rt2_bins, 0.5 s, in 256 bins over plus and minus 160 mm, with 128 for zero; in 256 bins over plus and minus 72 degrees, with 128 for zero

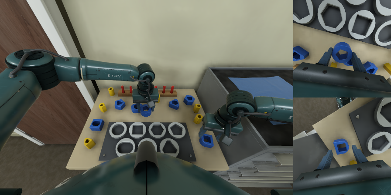R 315 -268 58, -1 0 -100, 24 97 0, 62. L 453 4 69, 1 -1 -100, -3 100 -1, 58. Base. Head 0 46. Camera 110 0 506, 70 0 -72, 0 -100 0

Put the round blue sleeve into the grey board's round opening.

0 128 128 128 128 128 128 112 76 208 128 128 128 138 145 128 128 128 128 128
